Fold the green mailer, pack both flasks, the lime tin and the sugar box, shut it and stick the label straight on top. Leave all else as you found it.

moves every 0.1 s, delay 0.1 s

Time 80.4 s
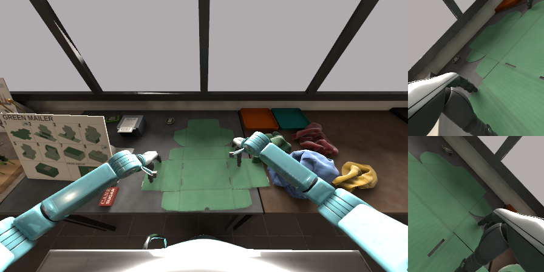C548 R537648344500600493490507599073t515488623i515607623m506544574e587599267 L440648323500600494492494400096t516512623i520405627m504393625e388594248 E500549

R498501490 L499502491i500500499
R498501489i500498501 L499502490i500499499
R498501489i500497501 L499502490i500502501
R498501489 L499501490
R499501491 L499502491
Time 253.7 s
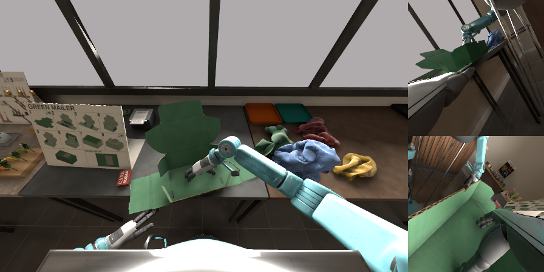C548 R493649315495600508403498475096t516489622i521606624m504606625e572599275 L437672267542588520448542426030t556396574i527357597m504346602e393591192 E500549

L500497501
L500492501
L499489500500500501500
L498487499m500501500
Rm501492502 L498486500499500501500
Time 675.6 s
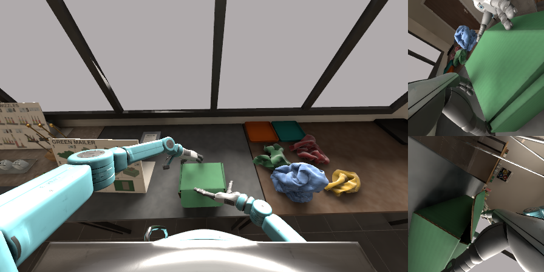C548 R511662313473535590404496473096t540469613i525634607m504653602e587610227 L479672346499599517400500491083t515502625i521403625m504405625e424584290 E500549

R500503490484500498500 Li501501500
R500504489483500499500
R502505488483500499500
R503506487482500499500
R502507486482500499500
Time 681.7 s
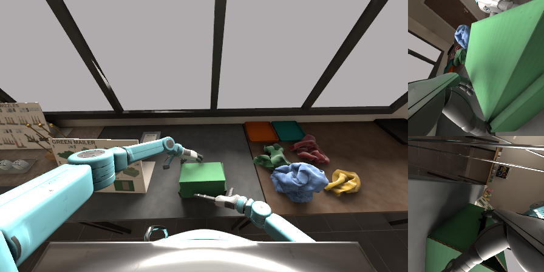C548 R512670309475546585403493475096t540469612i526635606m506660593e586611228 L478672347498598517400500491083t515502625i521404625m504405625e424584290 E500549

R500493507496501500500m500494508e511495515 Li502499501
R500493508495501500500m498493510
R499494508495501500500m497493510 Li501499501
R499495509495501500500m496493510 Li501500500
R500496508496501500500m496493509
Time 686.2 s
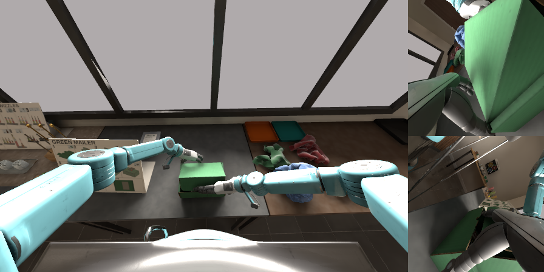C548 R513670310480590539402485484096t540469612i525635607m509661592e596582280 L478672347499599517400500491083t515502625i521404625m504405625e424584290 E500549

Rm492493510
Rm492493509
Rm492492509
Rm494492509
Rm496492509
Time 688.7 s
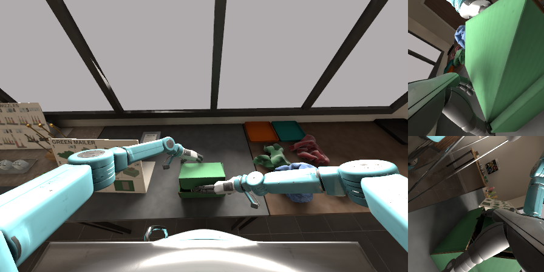C548 R513670310480590539402485484096t540469612i526636606m509654600e596582281 L478672347499599517400500491082t515502625i522405625m504405625e424584290 E500549

Rm497497504
Rm492497504
Rm492497504 Li501499500
Rm492497504
Rm492497504 Li500499500
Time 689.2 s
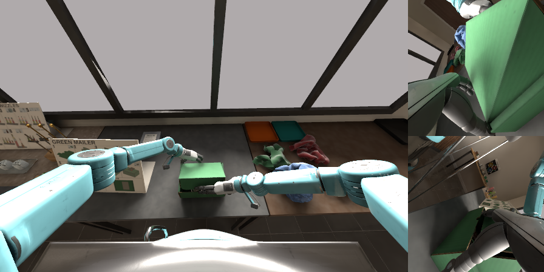C548 R513670310480590539402485484096t540469612i526636606m506654601e596582281 L478672347499599517400500491083t515502625i521404625m504405625e424584290 E500549

Rm492497504
hold
Rm496499501
Rm499503496
Rm502503496
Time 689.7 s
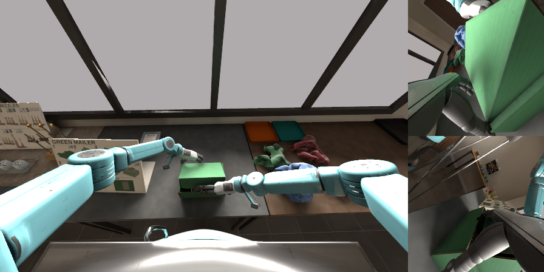C548 R513670310480590539402485484096t540469612i526636606m501653603e596582281 L478672347499599517400500491083t515502625i521404625m504405625e424584290 E500549

Rm504503496
Rm505503496 Li501499501
hold
Rm499503495
Rm494503495
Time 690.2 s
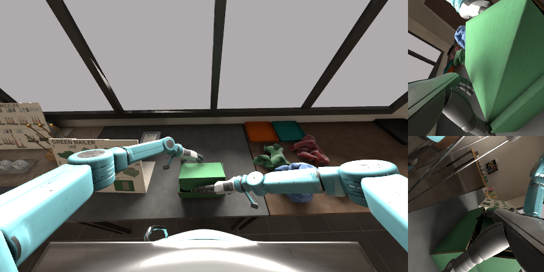C548 R513670310480590539402485484096t540469612i526636606m509657598e596582281 L479672346499599517400500491084t515502625i521403626m504405625e424584290 E500549

Rm491503495 Li502501500
R500501500499500499500
R500502500496501499500m491503495 Lt501501500i502502500
R500502499494501500500m492503495
R499503499494501500500
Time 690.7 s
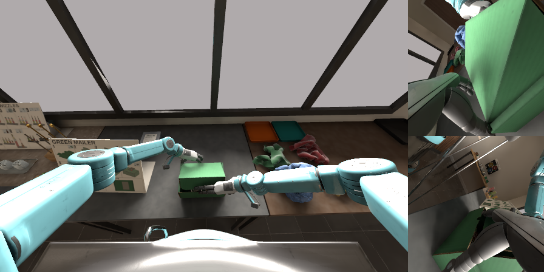C548 R513671309480592535402485485096t540469612i526636606m502658596e596581282 L479672347499599517400500491083t515503624i522404626m504405625e424584290 E500549

R500504499495501500500m496503495 Li501501500
R500504499496501499500m500501497 Lt501499500i501500499
R500504498496501499500m504499501
R500504498497501500500m507497505
R500504498498501500500m508497504 Li500499500
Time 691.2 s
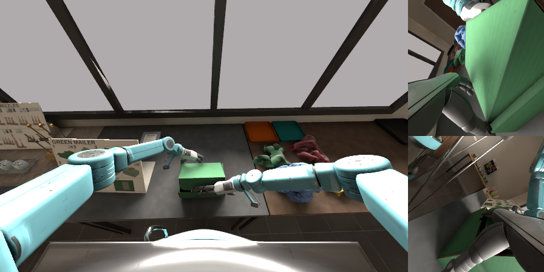C548 R513673308481594529402484486096t540469612i526636605m504659594e594581283 L478672347499599517400500491082t515502625i522405625m504405625e424584290 E500549

hold
R500501500499500499500m500497505 Li500499500
Rm493493509
Rm492493509
Rm492492509 Lt500501499i501499500
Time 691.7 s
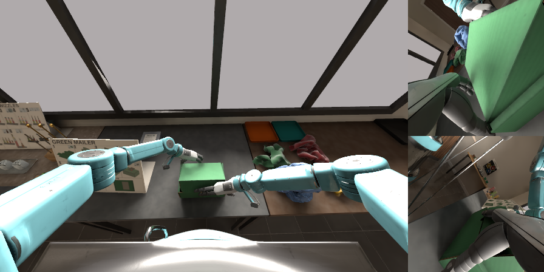C548 R513673307481594527402484486096t540469612i526636605m507656599e593581283 L479672346499599517400500491082t515502624i521405625m504405625e424584290 E500549

Rm492492509
Rm492492508
Rm493493507 Lt500501500
hold
Rm499498502
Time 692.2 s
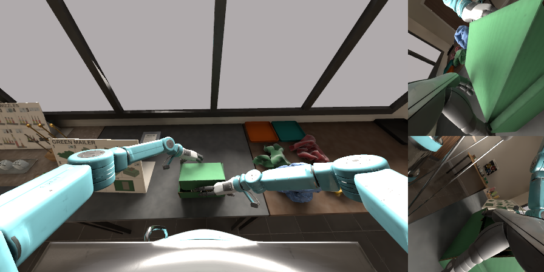C548 R513673307481594527402484486096t540469612i526636605m501651605e593581283 L479672346499599517400500491084t515503624i521404625m504405625e424584290 E500549

Rm503501499
Ri500503497m506503497
R501500501m508504496 Lt501499501
Rm505503496
Ri500503496m500502498
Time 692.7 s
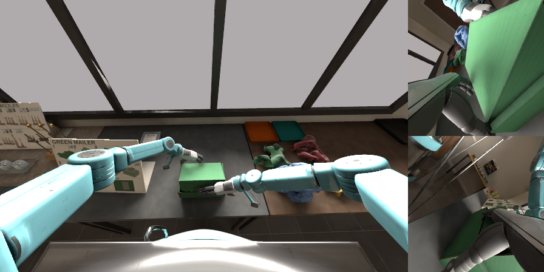C548 R513673308481594527402484486096t540469612i526637604m510655600e593581283 L478672346499599517400500491084t515503624i521404625m504405625e424585290 E500549

Rm493503496
Ri500503496m492503495 Li501499501
Rm492503495
Rm491503495 Lt501499500
Rm491503495 Li501501500
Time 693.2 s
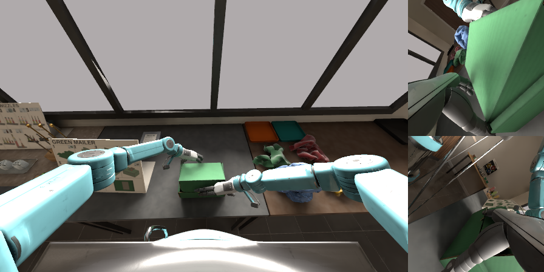C548 R513673307481594527402484486096t540469612i526638604m506657597e593581283 L479672346499599517400500491084t515503625i521402626m504405625e424584290 E500549

Rm491503495
Rm493503495 Li501502500
Rm496503495
Rm499501498 Li501501500
Rm503498503
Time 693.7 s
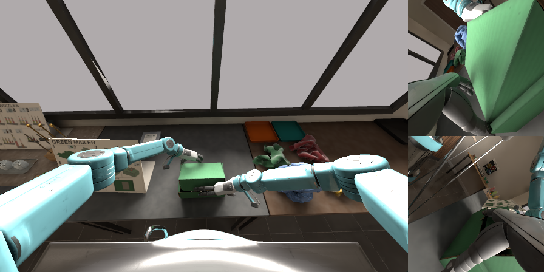C548 R513673308481594527402484486096t540469612i526638604m501661591e593581283 L479672346499599517400500491083t515502625i521404626m504405625e424584290 E500549

Rm506494508
Rm507493509
Rm505493509
Rm500493509 Li501500500
Rm494494508 Lt500500499i501500499
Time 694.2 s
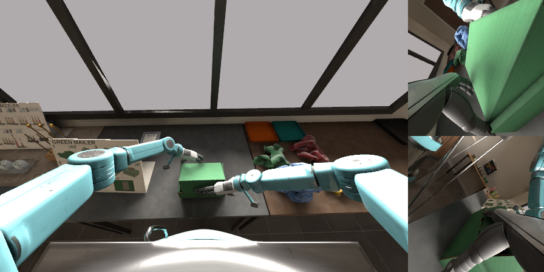C548 R513673308481594527402484486096t540469612i526638604m511656599e593581283 L479672346499599517400500491083t515502625i521404626m504405625e424584290 E500549

Rm492493508
Rm492492508
Rm492492507 Lt500501500
Rm492494505 Li501499500
Rm493498502
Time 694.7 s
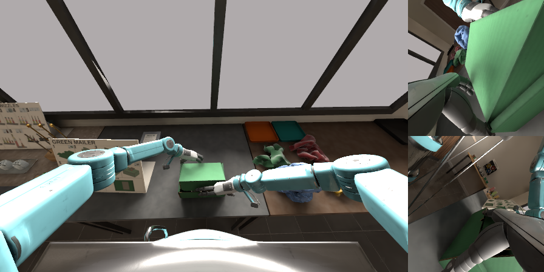C548 R513673307481594527402484486096t540468612i526638604m503649606e593581283 L479672346499599517400500491083t515502624i521405625m504405625e424585290 E500549

R501502501499501500500m495498502
R501504501m498498502
R500505501498501500500m501499501 Li501499501
R500505501497501500500m504500500
R501505500497501499500m506501500
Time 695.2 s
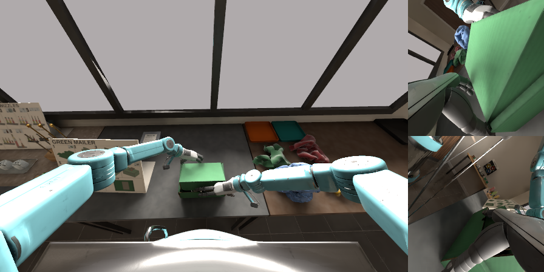C548 R513675307481595525402484486096t540468612i526638603m503650605e593582283 L479672346499599517400500491083t515502624i521404625m504405625e424585290 E500549

R500505499497501499500m506500500
R500504500m502501499
Rm497501498 Li501501500
Rm492501498
Rm492500500
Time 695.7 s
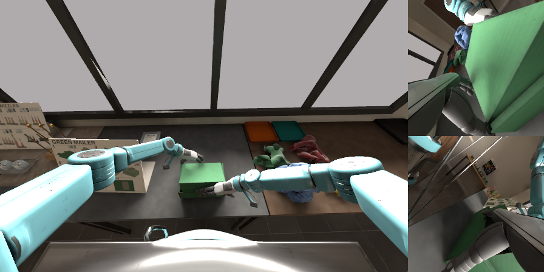C548 R513676307481596522402483487096t540468612i526638603m508654601e592583283 L479672346499599517400500491083t515502624i521404626m504405625e424585290 E500549

Rm492497504
Rm492497504
Rm492497504
Rm493497503
Rm497498502
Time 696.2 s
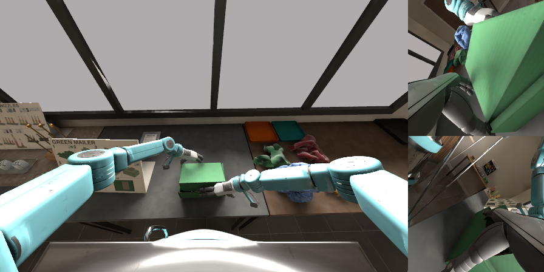C548 R513676307481596522402484487096t540468612i526638603m501653603e592583283 L479672346499599517400500491083t515502624i521404626m504405625e424585290 E500549

Rm500501498 Li501501500
Rm504503496
Rm507503495
Rm507502496
Rm504501498
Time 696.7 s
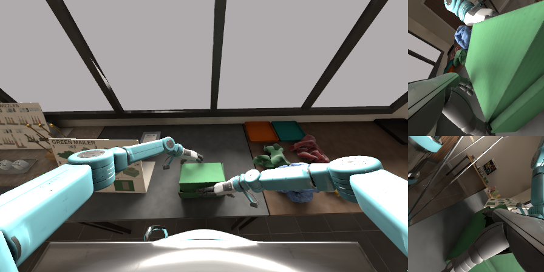C548 R513677307481596522402484487096t540468612i526638603m508655600e591582283 L479672346499599517400500491083t515502624i521404625m504405625e424585290 E500549

Rm497499502
Rm492497504
Rm492497504
R500500500m492497504
R500500499m492497504
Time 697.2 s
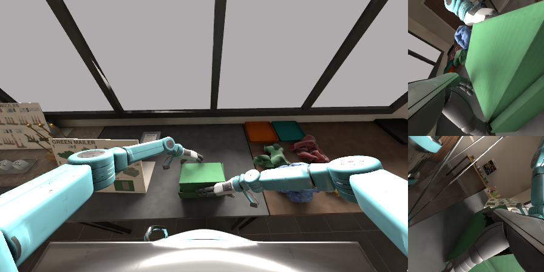C548 R513676307481596522402484487096t540468612i526638603m506654600e591582284 L479672346499599517400500491083t515502624i521404625m504405625e424585290 E500549

R500499497m492497504
R500499495m493497504
R500499495m496497503
R500499494m501498502
R501498493m505503496
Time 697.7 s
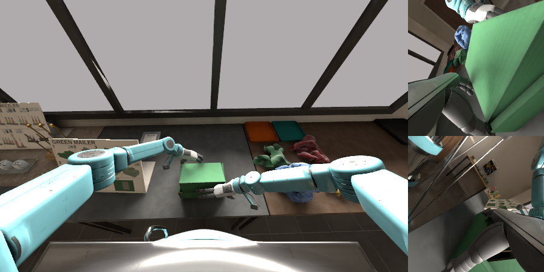C548 R513676305481596522402484487096t540468612i526638603m500652604e592582283 L479672346499599517400500491083t515502624i521404625m504405625e424585290 E500549

R503496489m508503496
R505492485m505503496
R509487484m501500500
R512483485i501503496m498499501
R515481485
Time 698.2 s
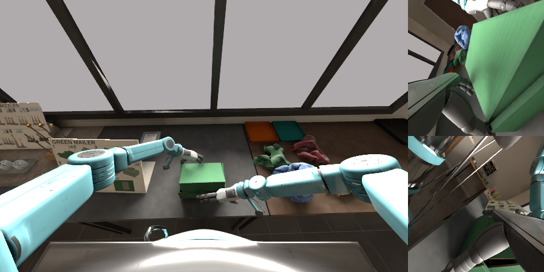C548 R516671298482596523402484488096t540468612i526638603m506654601e597579282 L479672346499599517400500491083t515502624i521404625m504405625e424585290 E500549

R516482485
R510488490 Li501500500
hold
R500500500 Li500499499
hold
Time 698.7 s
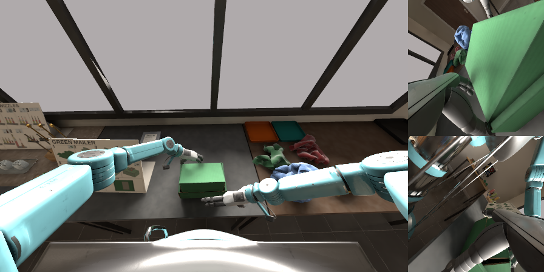C548 R521665293482596522402484488096t540468612i526638603m505653602e604573280 L479672346499599517400500491083t515502624i522404625m504405625e424585289 E500549

R502498501501500500500t483513509i498490509m500478517 L500499500
R514487503504498500500t475527512i495459522m500445523 L500493500
R526476505508497499500t478529511i495457521m500445520 L500486500
R531472507511496499500t489520505i497467512 L500482501i500500501
R529473508513496499500t497513501i499481502m499487501 L500481501e489484507
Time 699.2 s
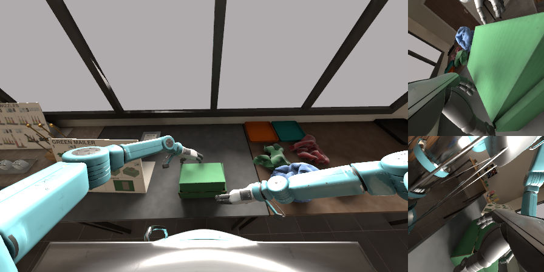C548 R530657296481593532403486482087t515496624i521597625m505598625e612565276 L478668346498598517400500492083t515502624i521403625m504405625e420581291 E500549

R524478511514495497500t500508500i500486500m499490500 L501481500
R519482514515495496500t500506500i500487500m500488500 L501481498499502500500
R515485517516494496500t500505500i500494500m500488500 L502482497498503500500
R513486517516494496500t500508499i500495500m500489500 L503483496498504500500
R512487518517495495500t500509499i500496500m500495500 L504483495498504500500
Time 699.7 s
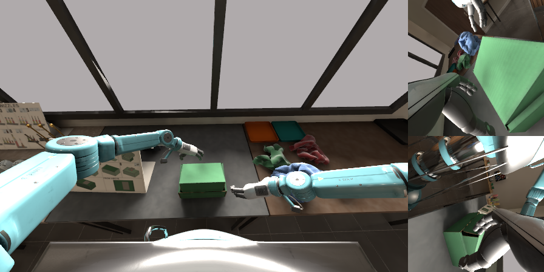C548 R539648303482583552404497472062t515506625i521582625m504584625e619558271 L479659346499599516400500494083t515502624i521404626m504405625e416575293 E500549

R511489518516495495500t500501500i500499500m500499500 L505483494498504500500
R509491518516495494500t500504500i500494500m500497500 L505485493498503500500
R508493518516495493500t500502500i500499500m500498500e499491505 L506487491498502500500
R507493516516495492500t500504500i500498500m500499500 L508490488
R507493516515495492500t500511499i500494499m500496499 L509493486498500499500
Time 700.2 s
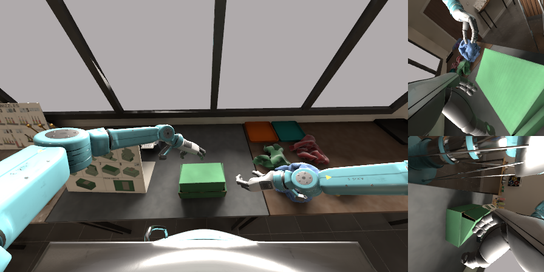C548 R545641314484564575409519464049t515513624i521577625m504578625e621553270 L483651341500599513400500500083t515502624i521404626m504405625e413569295 E500549

R507494515515495492500t500501500i500499500m500499500e500497502 L509495484497499500500e498491504
R507494515514495491500t500501500i500502500e500499500 L510494485497499500500
R507494515514496490500m500502501 L511493486498499500500
R505494515514496490500t500499500m500501500e498498504 L511493486498499500500
R504496514514495490500 L509495485497499500500
